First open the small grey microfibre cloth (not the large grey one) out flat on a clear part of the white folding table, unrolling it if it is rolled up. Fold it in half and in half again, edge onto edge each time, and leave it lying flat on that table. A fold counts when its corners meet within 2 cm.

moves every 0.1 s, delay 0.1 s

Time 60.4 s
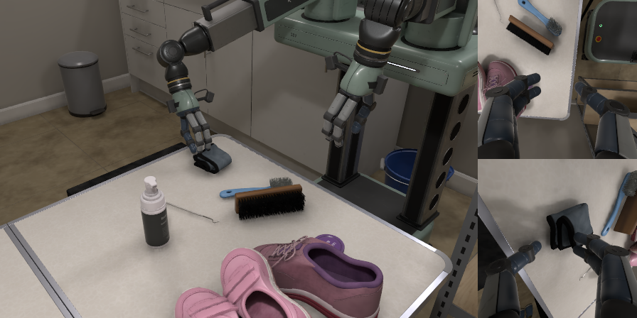C533 R472651491528586457546449428050t500466645i512533646m488533647e476592530 L551609434487599507574505567052t500536646i512466647m488466647e573551451

R498486504
R499482503
R500477502
R500472501
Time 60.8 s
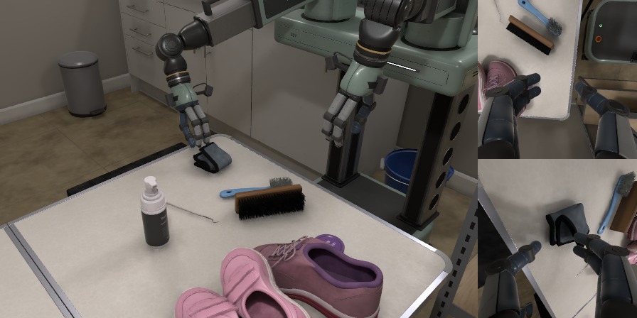C533 R472647492528586457546449428050t500466645i512533646m488533647e475589531 L551609434487599507574505567052t500536646i512466647m488466647e573551451

R501467500
R501470500
R501479500
hold
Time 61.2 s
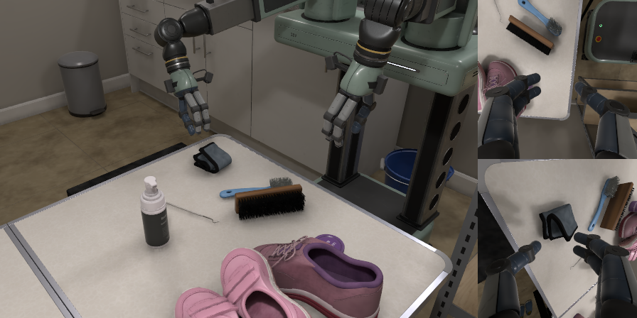C533 R472638492527586457546449428050t500466645i512533646m488533647e476581532 L551609434487599507574505567052t500536646i512466647m488466647e573551451

hold
hold
hold
R503499497506499505500t500505500i500494500m500494500
R506499494512497510500t500512500i500488500m500488500
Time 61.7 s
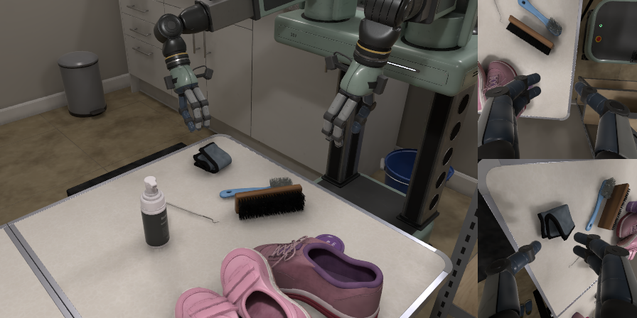C533 R472636492528586457546449428050t500466645i512533646m488533647e476579532 L551609434487599507574505567052t500536646i512466647m488466647e573551451

R510499491517496514500i500488500m500488500
R511499490518496516500t500512500i500488500m500488500
R511499490519496516500t500508500i500492500
R510499490519495516500t500506499i500496499m500495499
